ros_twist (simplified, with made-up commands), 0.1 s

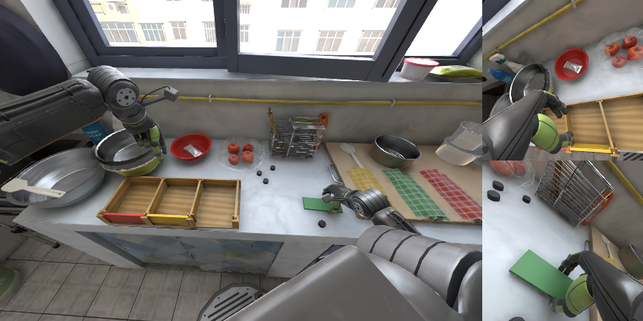R 252 -504 20, 0 -2 -100, 85 -53 1, 51, tips 15 13 124, 24 79 125, 6 79 125, -10 42 56, -22 41 51. L 539 37 269, -31 1 -95, -95 5 31, 34, tips 15 -22 124, 24 -71 125, 6 -71 125, -10 -40 66, -22 -39 60. Base. Head -25 45. Camera 95 -37 613, 64 -30 -71, -42 -91 0

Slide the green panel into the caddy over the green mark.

right_twist: {linear: {x: -0.005, y: 0.007, z: 0.033}, angular: {x: 0.00, y: 0.00, z: 0.00}}
right_gripper: {position: 0.036}
right_thumb: {thumb_x: 0.000, thumb_y: 0.000, thumb_z: 0.000}
right_index: {index_x: 0.000, index_y: 0.000, index_z: 0.000}
right_middle: {middle_x: 0.000, middle_y: 0.000, middle_z: 0.000}
right_ring: {ring_x: 0.000, ring_y: 0.000, ring_z: 0.000}
right_little: {little_x: 0.000, little_y: 0.000, little_z: 0.000}
left_twist: {linear: {x: -0.001, y: 0.004, z: 0.000}, angular: {x: 0.00, y: 0.00, z: 0.00}}
left_gripper: {position: 0.034}
left_thumb: {thumb_x: 0.000, thumb_y: 0.000, thumb_z: 0.000}
left_index: {index_x: 0.000, index_y: 0.000, index_z: 0.000}
left_middle: {middle_x: 0.000, middle_y: 0.000, middle_z: 0.000}
left_ring: {ring_x: 0.000, ring_y: 0.000, ring_z: 0.000}
left_little: {little_x: 0.000, little_y: 0.000, little_z: 0.000}
cmd_vel: {linear: {x: 0.000, y: 0.000}, angular: {z: 0.00}}
head: {pan: 0.00, tilt: 0.00}
